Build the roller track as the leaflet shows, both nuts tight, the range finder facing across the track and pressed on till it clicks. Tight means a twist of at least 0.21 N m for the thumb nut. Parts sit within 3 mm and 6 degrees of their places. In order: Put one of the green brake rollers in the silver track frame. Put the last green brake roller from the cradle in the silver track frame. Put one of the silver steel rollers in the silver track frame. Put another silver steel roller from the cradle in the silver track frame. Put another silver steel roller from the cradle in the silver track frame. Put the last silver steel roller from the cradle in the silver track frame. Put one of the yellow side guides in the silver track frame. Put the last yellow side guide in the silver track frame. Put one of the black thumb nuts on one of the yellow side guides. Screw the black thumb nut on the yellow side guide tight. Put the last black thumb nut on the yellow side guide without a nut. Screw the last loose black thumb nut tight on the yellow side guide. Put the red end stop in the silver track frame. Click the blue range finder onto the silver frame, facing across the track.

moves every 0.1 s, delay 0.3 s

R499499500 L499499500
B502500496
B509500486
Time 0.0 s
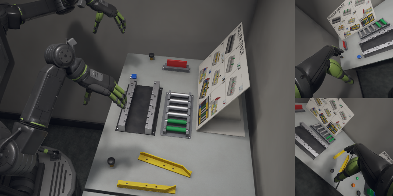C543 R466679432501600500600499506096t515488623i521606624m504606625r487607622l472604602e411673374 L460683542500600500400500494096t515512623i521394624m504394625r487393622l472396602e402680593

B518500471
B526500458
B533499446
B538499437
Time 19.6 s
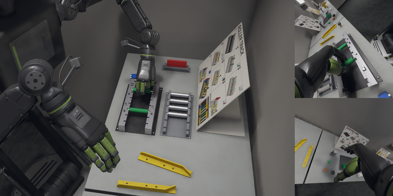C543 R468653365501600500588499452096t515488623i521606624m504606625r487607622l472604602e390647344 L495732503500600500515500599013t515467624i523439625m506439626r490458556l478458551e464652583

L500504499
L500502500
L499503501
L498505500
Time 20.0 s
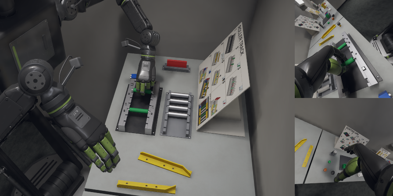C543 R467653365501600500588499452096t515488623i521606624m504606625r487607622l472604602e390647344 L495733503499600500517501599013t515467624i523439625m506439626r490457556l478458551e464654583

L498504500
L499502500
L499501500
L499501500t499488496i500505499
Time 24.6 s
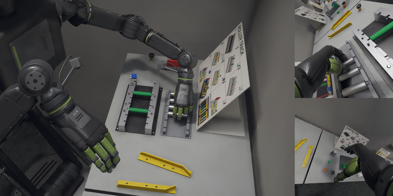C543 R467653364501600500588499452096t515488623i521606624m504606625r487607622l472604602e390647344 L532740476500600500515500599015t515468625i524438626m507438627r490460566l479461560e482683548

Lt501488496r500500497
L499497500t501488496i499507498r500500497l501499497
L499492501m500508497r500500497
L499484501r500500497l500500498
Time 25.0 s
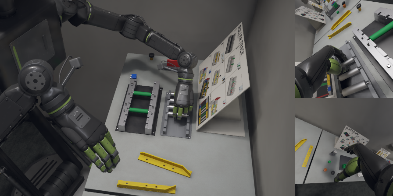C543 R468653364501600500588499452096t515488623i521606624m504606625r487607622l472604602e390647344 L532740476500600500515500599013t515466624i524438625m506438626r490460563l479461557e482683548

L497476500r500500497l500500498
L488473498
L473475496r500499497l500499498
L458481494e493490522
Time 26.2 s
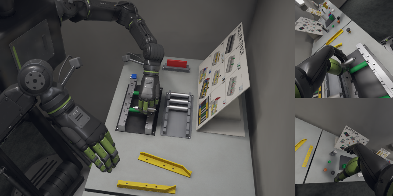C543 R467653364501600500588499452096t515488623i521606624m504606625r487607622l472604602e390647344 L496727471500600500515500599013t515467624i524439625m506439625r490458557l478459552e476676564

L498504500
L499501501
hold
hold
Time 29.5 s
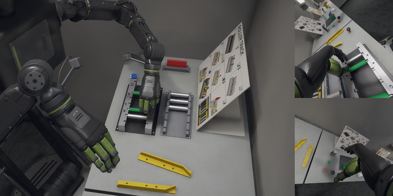C543 R467653364501600500588499452096t515488623i521606624m504606625r487607622l472604602e390647344 L501726473500600500514500599020t515470624i524435625m507435626r490458558l478459552e476675565

L540508516
L531511512r500499502l500500502
L518511507
L507509503l500500501
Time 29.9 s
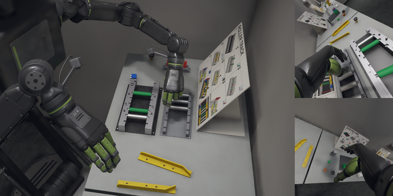C543 R468653364501600500588499452096t515488623i521606624m504606625r487607622l472604602e390647344 L524726482499600500515500599021t515471624i524435625m507435626r490461564l479461558e479675560

L502505501
L500502500
L499500500
hold
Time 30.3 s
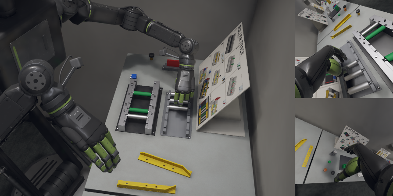C543 R468653364501600500588499452096t515488623i521606624m504606625r487607622l472604602e390647344 L533731486500600500515500599021t515471624i524435625m506435625r490460566l479461560e481677555

hold
L498504501t500502500i500498500m500499500
L498509501
L498514500
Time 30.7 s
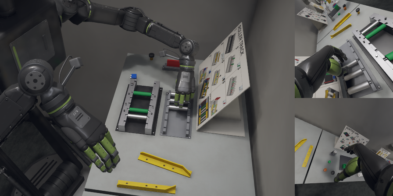C543 R467653364501600500588499452096t515488623i521606624m504606625r487607622l472604602e390647344 L533732486500600500515500599021t515471624i524435625m506435625r490460566l479461560e481678555

L499515500
L499512500
L499507500
L499503500
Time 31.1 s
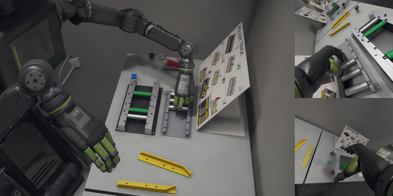C543 R467653364501600500588499452096t515488623i521606624m504606625r487607622l472604602e390647344 L533737486500600500515500599024t514473624i524433625m506434625r490460566l479461560e481679554

L499501500
hold
hold
hold
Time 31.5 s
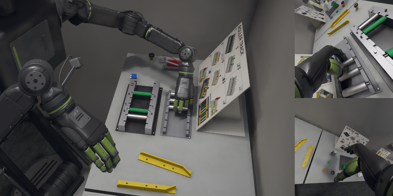C543 R468653364501600500588499452096t515488623i521606624m504606625r487607622l472604602e390647344 L533740486500600500515500599024t514473624i524433625m506434625r490460566l479461560e481681553

Lt501495500i500504500m500504500
hold
Li500504500m500504500
Lt500496500i500504500m500504500
Lt500501500i500505500m501500500
Lt500499500i499500500
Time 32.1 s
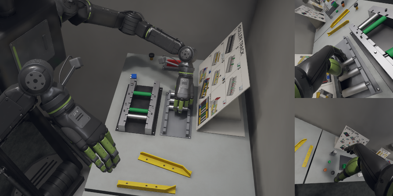C543 R468653364501600500588499452096t515488623i521606624m504606625r487607622l472604602e390647344 L533741486500600500515500599018t515469624i524436625m506437625r490460566l479461560e481681553

Lt501494498i499501499m500502499l500500499
Lt501489497i499503498m499505498r500500497l500500497
Lt501487496i499506498m499506498l501500497
Lr500500497
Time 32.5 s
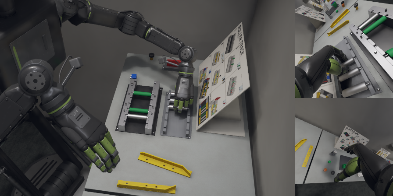C543 R467653364501600500588499452096t515488623i521606624m504606625r487607622l472604602e390647344 L533740486500600500515500599016t515469625i524439626m507438625r490460566l479461560e481681553

L499496500t501489497m500506498r500500497l501499497
L499491500
L497482500r500500497
L495473498r500500497l500500498
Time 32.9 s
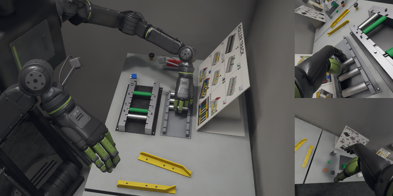C543 R468653364501600500588499452096t515488623i521606624m504606625r487607622l472604602e390647344 L533741486500600500515500599013t515467624i523438625m506438625r490460563l479461557e481681553

L484471492e501487510
L468475483r500499498l500500498
L454483476
L446491472
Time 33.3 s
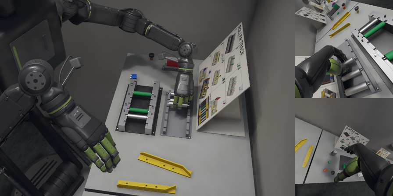C543 R468653364501600500588499452096t515488623i521606624m504606625r487607622l472604602e390647344 L532734486500600500515500599013t515467624i523438625m506439625r490460559l479460554e481678555

L444496470500500500500r499499499l500499499
L444499470
L448502472
L456506476r500499499l500499499
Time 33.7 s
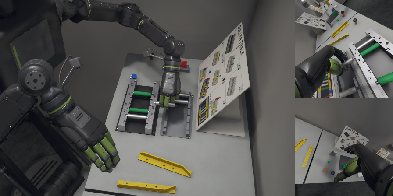C543 R467653365501600500588499452096t515488623i521606624m504606625r487607622l472604602e390647344 L515726476500600500515500599013t515467624i523439625m506439625r490459558l479460552e478676561

L469509484
L483510492
L493508497
L497505500
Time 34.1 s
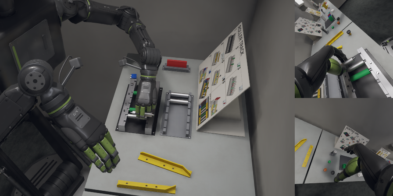C543 R467653364501600500588499452096t515488623i521606624m504606625r487607622l472604602e390647344 L493728464501600500515499599013t515467624i523439625m506439625r490458557l478459551e477680559

L499502501
hold
hold
hold
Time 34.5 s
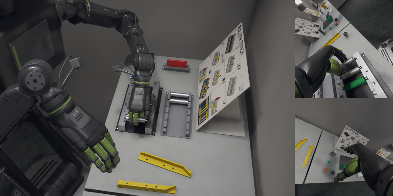C543 R467653364501600500588499452096t515488623i521606624m504606625r487607622l472604602e390647344 L489732461500600500515500599013t515467624i523439625m506439625r490458556l478458551e476683558

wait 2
L499502499
L500506499t500489497r500499500
L500508500
L499507500
L499505500
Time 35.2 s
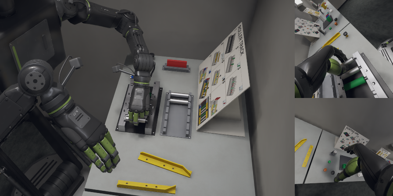C543 R467653364501600500588499452096t515488623i521606624m504606625r487607622l472604602e390647344 L489732461500600500515500599013t515467624i523439625m506439625r490458556l478458551e476683557

L499502501
L499501501
L499501501
hold
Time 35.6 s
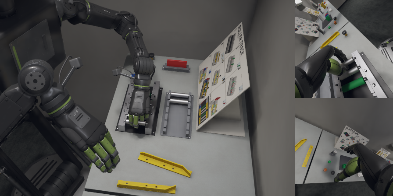C543 R467653364501600500588499452096t515488623i521606624m504606625r487607622l472604602e390647344 L489736461500600500515500599013t515467624i523439625m506439625r490457556l478458551e476684557

hold
hold
L499498500t500495499i500502500m500503499
L499496500t500499500i500501500m500501500
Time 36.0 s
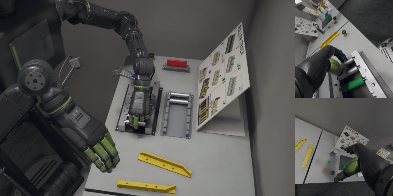C543 R467653364501600500588499452096t515488623i521606624m504606625r487607622l472604602e390647344 L489737461500600500515500599013t515467624i523439625m506439625r490457556l478458551e475684557

L499492500t500502500i500498500m500498500
L501487502t500502500i500497500m500497500
L507480506
L516476513t500501500i500499500r500501501l500501501
L531480523t500501500r500500503
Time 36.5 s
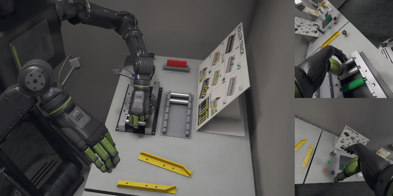C543 R467653364501600500588499452096t515488623i521606624m504606625r487607622l472604602e390647344 L489735461500600500515500599016t514469625i524438625m506438626r490457556l478458551e476684557

L543489533r500501504l500501504
L549495538r500503504l501503505
L551498539t501501500r500502506l501501506
L552500539
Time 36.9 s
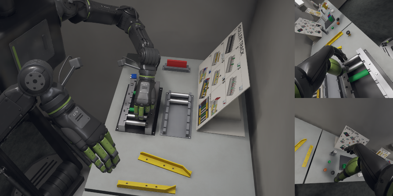C543 R467653364501600500588499452096t515488623i521606624m504606625r487607622l472604602e390647344 L496727467501600500515500599019t514470624i524436625m507435625r490458557l478459551e477678561

L550502538l500499503
L543506533r500500502l500500502
L534510526
L520512516
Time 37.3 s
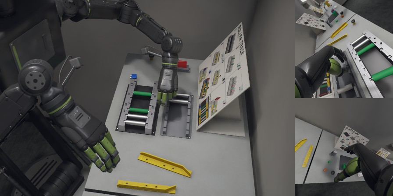C543 R468653365501600500588499452096t515488623i521606624m504606625r487607622l472604602e390647344 L519726484500600500515500599020t515471624i524436625m507435625r490460564l479461558e477673564

L509511508
L502507503
L499503500
hold
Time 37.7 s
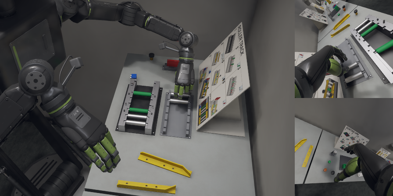C543 R468653365501600500588499452096t515488623i521606624m504606625r487607622l472604602e390647344 L534730495500600500515500599021t515471624i524436625m507435625r490460566l478461560e479675560

L499499500
hold
hold
L498504500t500502500i500498500m500498500
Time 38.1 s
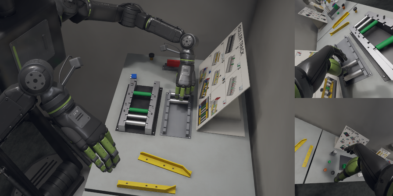C543 R468653364501600500588499452096t515488623i521606624m504606625r487607622l472604602e390647344 L535732496500600500515500599021t515471624i524436625m507435625r490460566l478461560e479675560

L498509499
L498513499t500501500
L499514500
L499511500
L499507500e502501497
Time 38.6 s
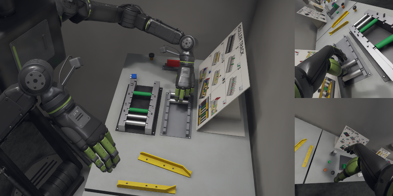C543 R468653364501600500588499452096t515488623i521606624m504606625r487607622l472604602e390647344 L535735496500600500515500599024t515473624i524434625m507434625r490460566l478461560e479676559

L499504500
hold
hold
L499499500
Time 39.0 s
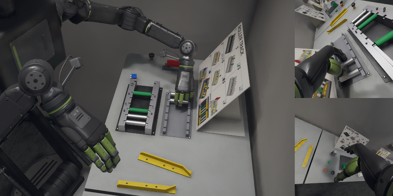C543 R468653364501600500588499452096t515488623i521606624m504606625r487607622l472604602e390647344 L535740496500600500515500599024t515473624i524434625m507434625r490460566l478461560e479678558

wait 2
Lt500495500i500505500m500505500
hold
Lt500495500i500505500m500506500
Lt500495500i500505500m500506500
L499498500t500498499i500501499m500502499
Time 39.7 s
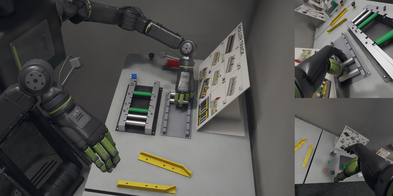C543 R468653364501600500588499452096t515488623i521606624m504606625r487607622l472604602e390647344 L535741496500600500515500599019t515470624i524436625m507436626r490460566l478461560e479678558

L499493500t501493498i499503499m499503498r500500499l501500499
L498487501t501487496i499504498m499505497r500500497l501500497
L494477500t501487496i499506498
L487470500t501487496i499507498m500506497r500500497l501500497
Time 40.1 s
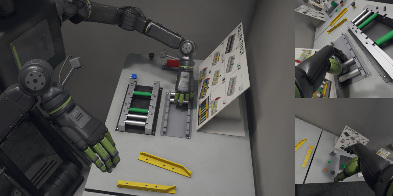C543 R468653364501600500588499452096t515488623i521606624m504606625r487607622l472604602e390647344 L535740496500600500515500599015t515469625i524439625m507439626r490460566l478461560e479678558

L469474500r500500497l501500498
L450483500l500500498
L438491500r500500497l500500498
L436496500
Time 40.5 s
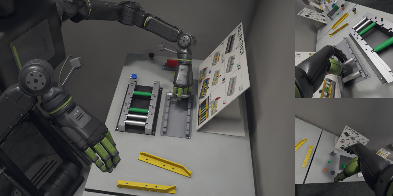C543 R468653365501600500588499452096t515488623i521606624m504606625r487607622l472604602e390647344 L531730496501600500515500599013t515467624i524439625m506439625r490460562l479461556e478674562

L442501499499500501500r500499497l500499498
L452504499
L469507499
L485508500m500506498r499499499l500499498
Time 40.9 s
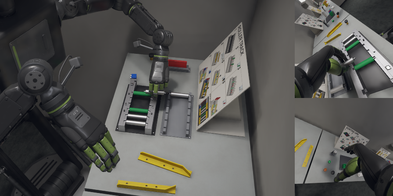C543 R467653365501600500588499452096t515488623i521606624m504606625r487607622l472604602e390647344 L505727496501600500515499599013t515467624i523439625m506439625r490460559l479461554e469664576

L494506500
hold
L499500500t500488496r500499499l500499499
hold
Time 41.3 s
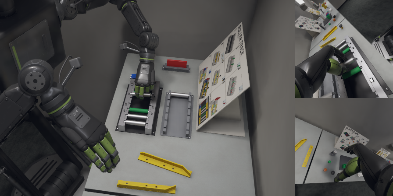C543 R468653364501600500588499452096t515488623i521606624m504606625r487607622l472604602e390647344 L494731495500600500515500599013t515467624i523439625m507439625r490459557l478459552e466659581

hold
hold
hold
L500504499
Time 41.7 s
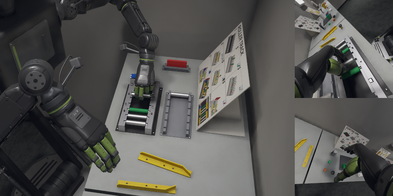C543 R468653365501600500588499452096t515488623i521606624m504606625r487607622l472604602e390647344 L494731495500600500515500599013t515467624i523439625m507439625r490458556l478458551e466659581

L500508499500499501500
L500507499
L500503499
L499503500
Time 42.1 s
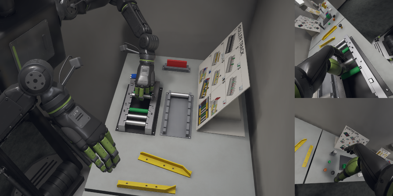C543 R468653364501600500588499452096t515488623i521606624m504606625r487607622l472604602e390647344 L494733495500600500515500599013t515467624i523439625m507439625r490458556l478458551e466660580

L499505500
L499504500
L499502500
hold
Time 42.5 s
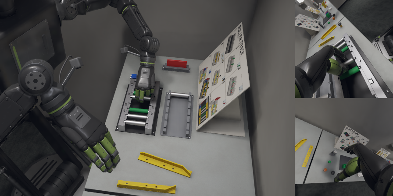C543 R468653364501600500588499452096t515488623i521606624m504606625r487607622l472604602e390647344 L494735495499600500514500599013t515467624i523439625m507439625r490458556l478458551e466662580

L499500500
L499500500
hold
Lt502488496r500499500
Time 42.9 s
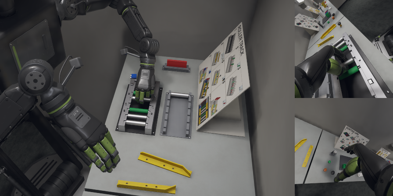C543 R468653364501600500588499452096t515488623i521606624m504606625r487607622l472604602e390647344 L494737495499600500514501599013t515467624i523439625m507439625r490458556l478458551e466663579

hold
Lt501491498i499505499m499505498
Lt500497499i500502499m500502499
L499497500t500501500i500499500m500499500r500501500
L499493501t500503500i500497500m500497500
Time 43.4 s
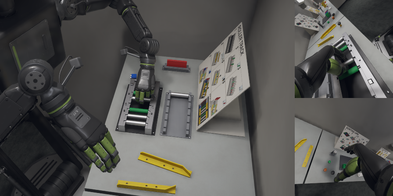C543 R468653364501600500588499452096t515488623i521606624m504606625r487607622l472604602e390647344 L494737495499600500514501599013t515467624i523439625m507439625r490457556l478458550e466663579

L500487501m500497500
L508480502
L520477505i500499500r500501504l500502503
L537483510i500499500m500499500l500501503e508501494
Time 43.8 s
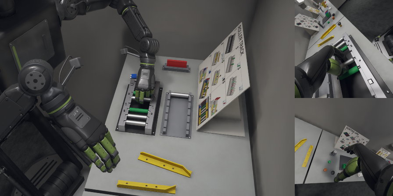C543 R468653364501600500588499452096t515488623i521606624m504606625r487607622l472604602e390647344 L494736495499600500514500599017t515469624i524438625m507437626r490458556l478458550e466662580

L552491513500501499500r500503504l501502506
L560497515r500501505l501501503
L559501516
L552503514r500499503l500500502
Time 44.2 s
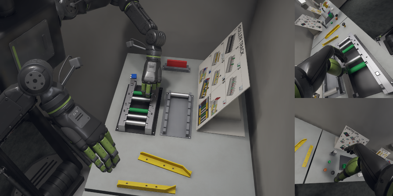C543 R467653364501600500588499452096t515488623i521606624m504606625r487607622l472604602e390647344 L503728497499600500514500599020t515471624i523436625m507435625r490459559l478459553e467660579

L542506511r500500502
L527509507r500500502
L513510504l500500502
L504506502
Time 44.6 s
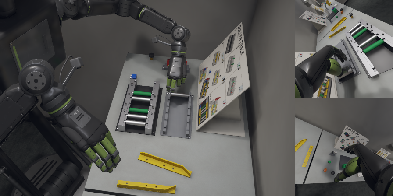C543 R468653365501600500588499452096t515488623i521606624m504606625r487607622l472604602e390647344 L529728504499600499515501599021t515471624i523436625m507435625r490460564l479460556e475670569

L500502500
hold
hold
hold
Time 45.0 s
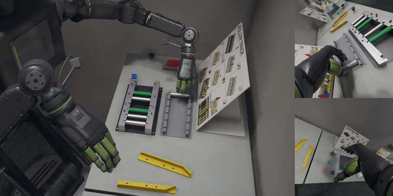C543 R468653365501600500588499452096t515488623i521606624m504606625r487607622l472604602e390647344 L537732506499600500515501599021t515471624i523436625m507435625r490460566l478460559e478673563

L498504500t500502500i500498500m500499500
L497509500501501499500
L497513500
L498514500
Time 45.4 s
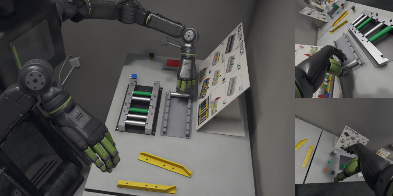C543 R468653364501600500588499452096t515488623i521606624m504606625r487607622l472604602e390647344 L537733506500600500515500599021t515471624i523436625m507435625r490460566l478460559e478673563

L499511500
L499507500
L499503500
L499501500
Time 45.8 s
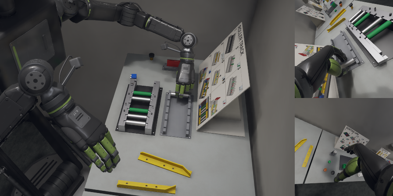C543 R468653365501600500588499452096t515488623i521606624m504606625r487607622l472604602e390647344 L536739506500600501516499599024t515473624i523434625m507434625r490460566l478460559e478676562

hold
hold
hold
Lt500495500i500505500m500505500
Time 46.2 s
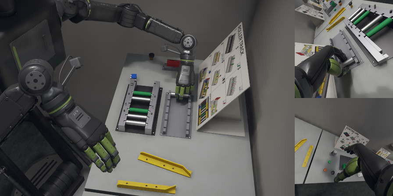C543 R468653365501600500588499452096t515488623i521606624m504606625r487607622l472604602e390647344 L536740506500600501516499599024t514473624i523434625m507434625r490460566l478460559e478677561

hold
Li500505500m500506500
Lt500496500i500501499m500501499
Lt500501500i500501499m500502499
Lt501496499i500503499m499504498
Lt501491497i499506499m499506498r500500497l501500498
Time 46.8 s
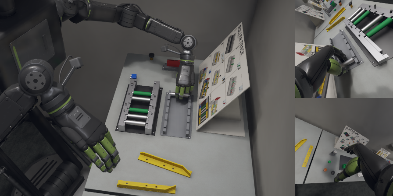C543 R468653364501600500588499452096t515488623i521606624m504606625r487607622l472604602e390647344 L536740506500600501516499599016t515469624i524437626m507438626r490460566l478460559e478677561

Lt501488496i499508498m499508497
L499496501r500500497l501499497
L499491501r500500497
L498483500r500500497l500500498
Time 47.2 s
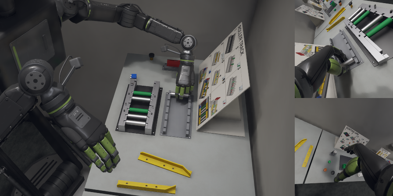C543 R468653364501600500588499452096t515488623i521606624m504606625r487607622l472604602e390647344 L536740506500600501516499599014t515468624i524438625m506438625r490460565l478460559e478677561

L496474498499500500500r500500497l500500498
L486471494m500506498r500500497l500500498
L469475488498500501500e490484521
L455482481497500501500r500499498l500499498e485483525
